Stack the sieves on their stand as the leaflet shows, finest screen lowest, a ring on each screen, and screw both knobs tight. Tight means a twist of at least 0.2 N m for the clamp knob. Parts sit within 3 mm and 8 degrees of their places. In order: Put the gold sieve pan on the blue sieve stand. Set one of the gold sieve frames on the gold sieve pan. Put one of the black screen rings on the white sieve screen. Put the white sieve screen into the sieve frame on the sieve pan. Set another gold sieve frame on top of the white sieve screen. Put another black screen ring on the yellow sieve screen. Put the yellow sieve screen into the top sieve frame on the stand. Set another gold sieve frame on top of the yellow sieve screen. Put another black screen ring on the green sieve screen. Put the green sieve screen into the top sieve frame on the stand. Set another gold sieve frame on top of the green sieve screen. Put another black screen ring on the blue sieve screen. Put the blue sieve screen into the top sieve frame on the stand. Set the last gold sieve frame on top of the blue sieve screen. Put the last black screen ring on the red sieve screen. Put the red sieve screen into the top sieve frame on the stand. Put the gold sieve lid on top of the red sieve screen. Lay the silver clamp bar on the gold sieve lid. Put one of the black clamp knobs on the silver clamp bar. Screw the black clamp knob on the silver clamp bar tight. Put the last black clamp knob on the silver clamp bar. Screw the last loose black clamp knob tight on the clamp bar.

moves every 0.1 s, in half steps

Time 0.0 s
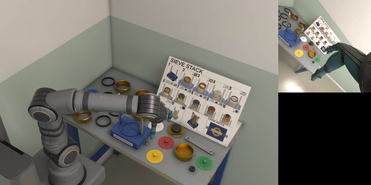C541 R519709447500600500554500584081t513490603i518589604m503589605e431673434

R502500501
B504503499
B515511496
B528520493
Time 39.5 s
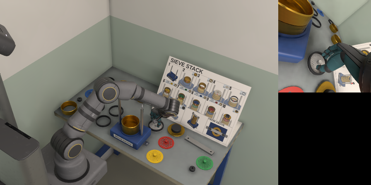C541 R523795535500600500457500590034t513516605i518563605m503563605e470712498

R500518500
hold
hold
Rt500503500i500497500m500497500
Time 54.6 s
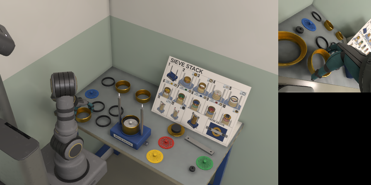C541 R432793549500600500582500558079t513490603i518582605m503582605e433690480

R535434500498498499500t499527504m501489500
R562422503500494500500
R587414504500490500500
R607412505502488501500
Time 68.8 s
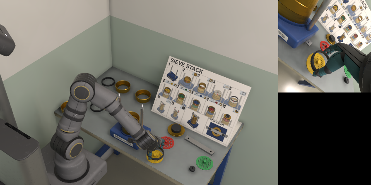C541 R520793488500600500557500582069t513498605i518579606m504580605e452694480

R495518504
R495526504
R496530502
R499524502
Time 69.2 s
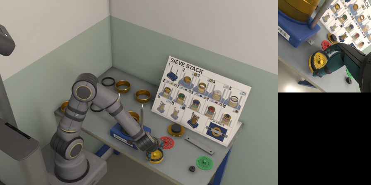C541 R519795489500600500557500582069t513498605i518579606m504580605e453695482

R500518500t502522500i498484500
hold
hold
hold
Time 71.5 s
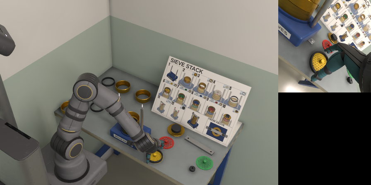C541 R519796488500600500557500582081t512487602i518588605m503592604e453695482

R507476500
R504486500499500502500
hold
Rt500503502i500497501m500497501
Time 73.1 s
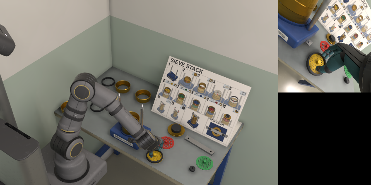C541 R520793488500600500557500582036t513513604i518562605m503563605e452694481

Rt500510499i500495499m500497499
Rt500501500i500501500m500501500
Rt500501500i500501500m500501500
Rt500497501m500501501
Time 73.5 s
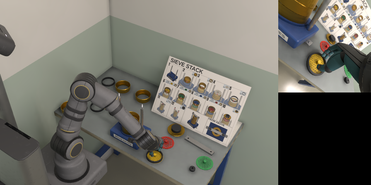C541 R520793488500600500557500582032t513517604i518562605m503563605e452694481

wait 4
R498500499
R496500500t500499500i500502500m500502500
Rt500493500i500508500m500507500
Rt500488500i500513500m500513500
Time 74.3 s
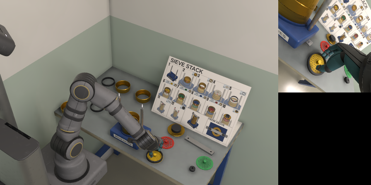C541 R520793488500600500557500582036t513515605i518563605m503563606e451694481

R498500499t500483500i500516500m500516500
Rt500482499i500517500m500518500
Rt500482497i500517497m500518498
Rt500487496i500512496m500513497
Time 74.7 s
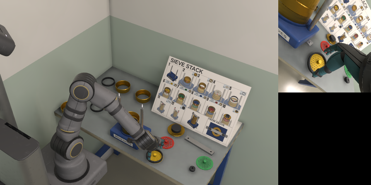C541 R519793488500600500557500582080t513494604i518587605m503585606e451694481

Rm500508498
hold
hold
hold
hold
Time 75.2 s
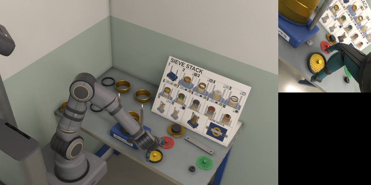C541 R519793488500600500557500582081t513486601i518589604m503593604e451694481

R502512501
R500522500
R500532500
R500532500
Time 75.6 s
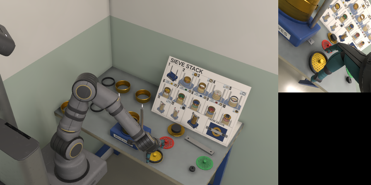C541 R519796488500600500557500582081t513486601i518589604m503593604e453695482

R500524500
hold
hold
Rt500501501i500496501m500496501
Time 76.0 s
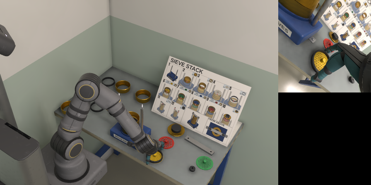C541 R519798488500600500557500582081t513486601i518589604m503593604e455696484

Rt500507503i500490501m500491501
Rt500511503i500487501m500488501
Rt500511503m500490501
Rt500508501i500498500m500494501
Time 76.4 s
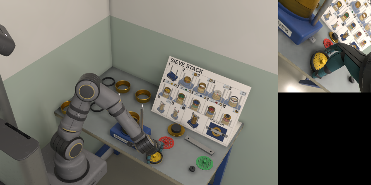C541 R519798488500600500557500582073t513494604i518578605m503581605e455696484

Rt500494498i500503500m500494500
Rt500505501i500497500m500499500
Rt500514502i500490500m500497500
Rt501525502i500485500m500495500
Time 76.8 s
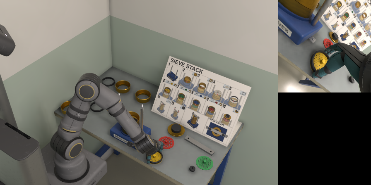C541 R519798488500600500557500582071t512495604i518578605m503579605e455696484

Rt501525501i499484500m500492499
Rt501525501i499483500m500491500
hold
hold
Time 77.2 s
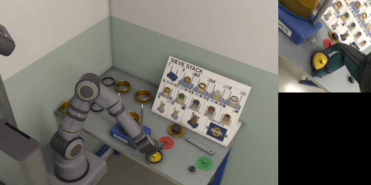C541 R519798488500600500557500582069t513496604i518578605m503579605e455696484

R502498501
R502494501
R502490501
R500486500
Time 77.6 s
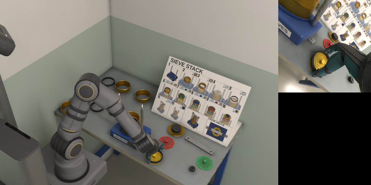C541 R519797488500600500557500582069t513496604i518578605m503579605e455696483

R500478500
R502470501
R504472505
R506478509
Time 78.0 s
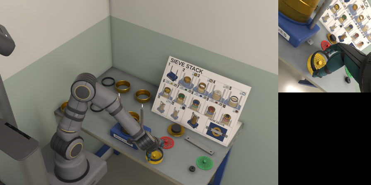C541 R520794488500600500557500582069t513496604i518578605m503579605e452694481

hold
R504498505
hold
hold
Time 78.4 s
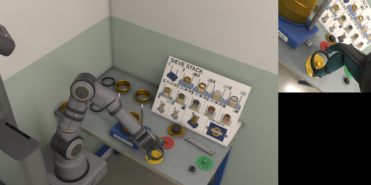C541 R520793489500600500557500582069t513496604i518578605m503579605e452694481

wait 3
R496500495
R491500492
R491500492
Rt500523501
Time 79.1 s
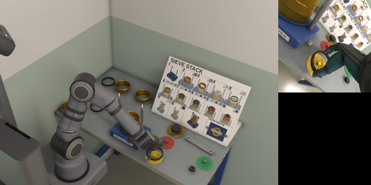C541 R519793488500600500557500582069t513496604i518578605m503579605e451694481

hold
hold
hold
R501506498
R499516497
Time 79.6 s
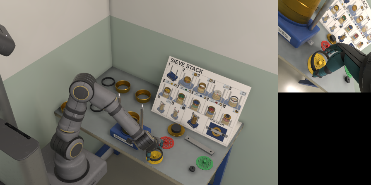C541 R519793488500600500557500582069t512496604i518578605m503579605e451694480

R499524497
R498528499
R500524500
R500518500
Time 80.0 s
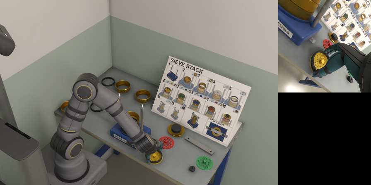C541 R519797487500600500557500582069t512496604i518578605m503579605e454695482

hold
hold
hold
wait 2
R498502499t501517501i499487500m501493499
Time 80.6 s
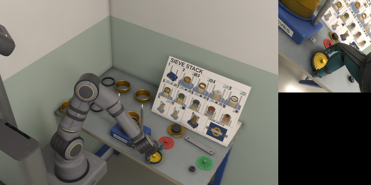C541 R519798487500600500557500582069t512496604i518578605m503579605e455696483

Rt500506501i500496500m500498500
Rt500499500i500501500m500501500
R500500500t500499500i500502500m500502500
R500500500498498499500t500499500i500502500m500502500
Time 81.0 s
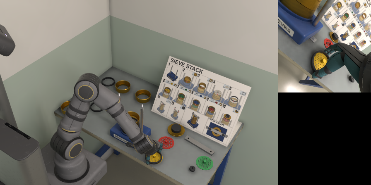C541 R518798487500600500557500582073t512494604i518579605m503580605e455695483

Rt500499500i500502500m500503500
Rt500496499i500507500m500508500
R502500501500500500500t500492497i500511498m500512499
Rt501494498m500509499
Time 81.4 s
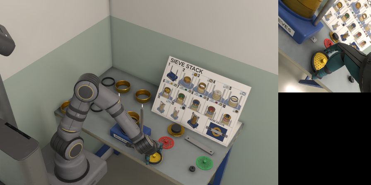C541 R518798487500600500557500582081t512490603i518587605m503587605e455695483

Rt501497499
R500498500
R500488500m501500500
R500478500
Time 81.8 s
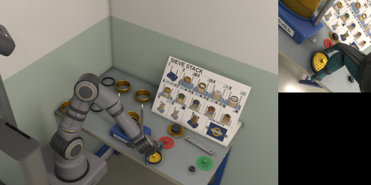C541 R518798487500600500557500582081t513487602i518588605m503592604e454695482

R504468500
R507466500
R508474498
hold
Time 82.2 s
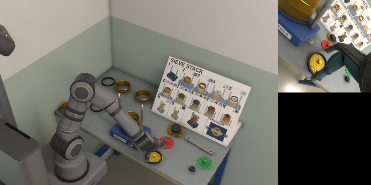C541 R519793487500600500557500582081t513487602i518588605m504592604e451694480

hold
Rt499503501i500497501m500497501
Rt499508502i500491501m500491501
Rt500511502i500488500m500488501
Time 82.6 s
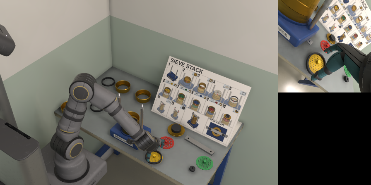C541 R519793487500600500557500582081t513490603i518584606m504589605e451693480

Rt500512501m500488500
Rt500513501i500492499m500488500
Rt500513500i500489500m500488500
Rt500513500i500488500m500488500
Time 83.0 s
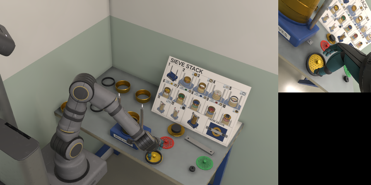C541 R519793487500600500557500582055t513505605i518571605m504573605e451693480

Rt500511500i500495500m500489500
Rt500504500i500496500m500495500
Rt500503500m500497500
Rt500501500
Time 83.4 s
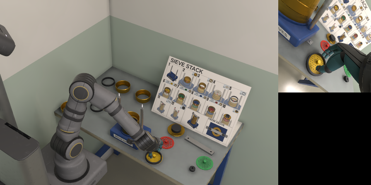C541 R519793487500600500557500582037t513514604i518563605m504564605e451693480

Rt501508499i500494499m500496499
Rt500501500i500499500m500499500
Ri500501500
hold
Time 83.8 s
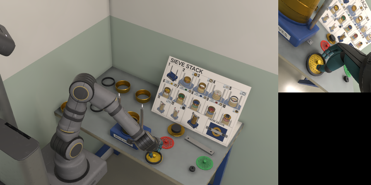C541 R519793487500600500557500582032t513517604i518561605m504562605e451693480

Rt500499500
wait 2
R497500498
R493500496t500497500i500503500m500503500
Rt500491500i500509500m500509500
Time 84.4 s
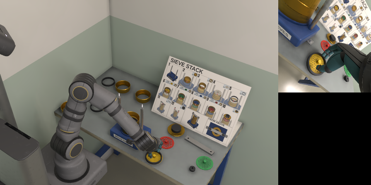C541 R519793486500600500557500582037t513515604i518564605m504564605e451693479

Rt500486500i500514500m500514500
Rt500483500i500517500m500517500
Rt500482499i500515500m500518500
Rt500482497i500516497m500518498
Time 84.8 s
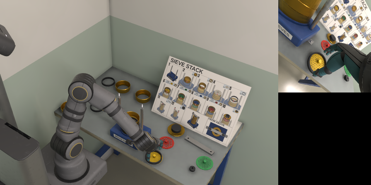C541 R518793486500600500557500582076t513495604i518584605m504584606e451693479

Rt500488497i500511497
hold
hold
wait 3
R499510502
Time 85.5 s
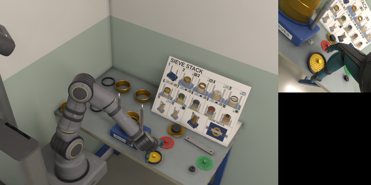C541 R518793486500600500557500582081t513486602i518593603m504593604e451693479

R500522500
R500532500
R500532500
R500524500
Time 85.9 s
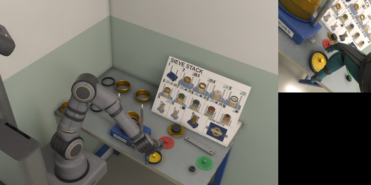C541 R518796486500600500557500582081t513486601i518593603m504593604e453695481

hold
hold
Rt500503502i500496502m500497502
Rt500509503i500491503m500491502
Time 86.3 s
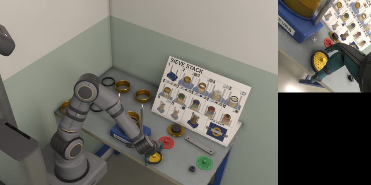C541 R518798486500600500557500582081t513486602i518592603m504593604e455695482

Rt500513503i500487503m500487502
Rt500512502m500488500
Ri500495500m500490500
Rt500491498i500501500m500501500
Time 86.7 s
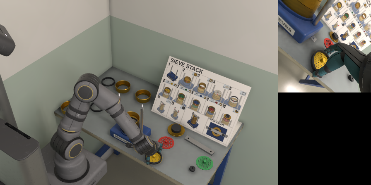C541 R518798486500600500557500582072t513496604i518581605m504581605e455695482

Rt500500501i500496501m500499500
Rt500511502i500490501m500497500
Rt501525503i499481499m500488499
hold
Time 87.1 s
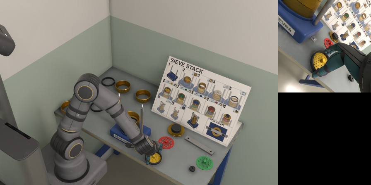C541 R518798486500600500557500582070t513496605i518578606m504579605e455695482

Ri499483499
hold
Rt500522502i500485500m500492500
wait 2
R502498501
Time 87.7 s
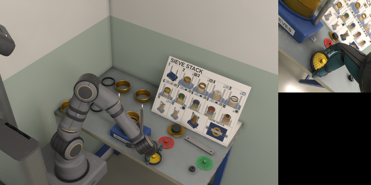C541 R518798486500600500557500582070t513495605i518577605m503578605e455695482

R502496501
R502492501
R500486500
R500478500
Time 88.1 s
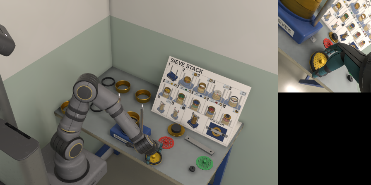C541 R518797486500600500557500582070t513495605i518577605m503578605e454695482

R502470501e479488489
R504470505e481490493
R506476509
hold
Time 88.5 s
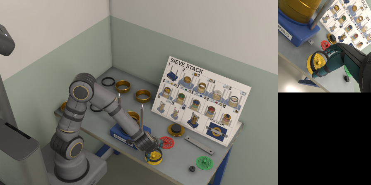C541 R519793487500600500557500582070t513495605i518577605m503578605e451693480

R504496505
hold
hold
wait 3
R498508499
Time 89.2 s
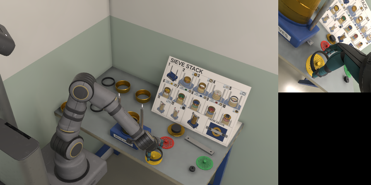C541 R519793487500600500557500582070t513495605i518577605m503578605e451693480

R495518497
R495526497
R497530498
R500524500
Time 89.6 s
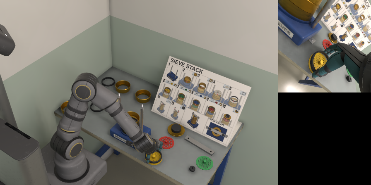C541 R518796487500600500557500582070t513495605i518577605m503578605e453694482

R499518502
R500510500
hold
hold
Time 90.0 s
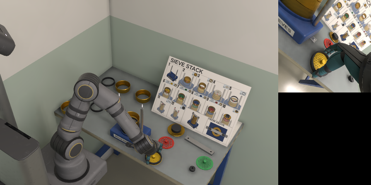C541 R518798487500600500557500582070t513495605i518577605m503578605e455695483

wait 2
R501500498t500516502i499488500m501494499
Rt500505501i500496500m500498500
Rt500499500i500501500m500501500
R500500500t500499500i500502500m500502500
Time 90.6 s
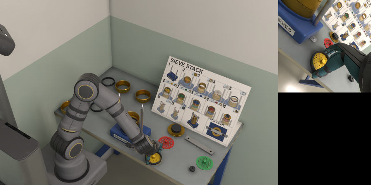C541 R518798486500600500557500582072t513493604i518577605m503578605e455695483

Rt500499500i500502500m500502500
Rt500499500i500502500m500503500
Rt500496498i500506500m500507500
Rt500492496i500512498m500511499
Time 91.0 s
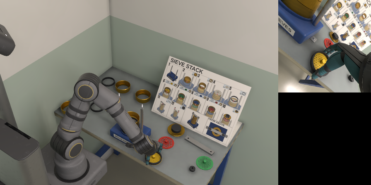C541 R518798487500600500557500582078t512491604i518581605m503582605e455695483

Rt500494497
Rt500498499m500506499
Rt500502501
Rt500502501
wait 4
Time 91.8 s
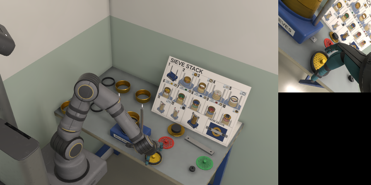C541 R518798487500600500557500582081t512487602i518591603m503592604e455695483

hold
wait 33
R500498500
R500488500
R500478500
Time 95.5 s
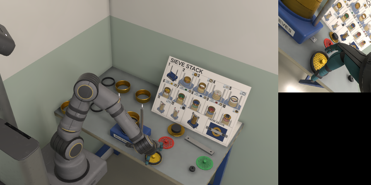C541 R518797486500600500557500582081t512487602i518591603m503592604e454695483

R503470499
R505468496
R505476496
hold
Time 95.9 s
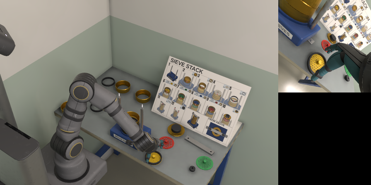C541 R518793486500600500557500582081t512487602i518591603m503592604e451693480

hold
Rt500506502i499497501m500497501
Rt500512503i499492502m500492501
Rt500515502i500489502m500488501
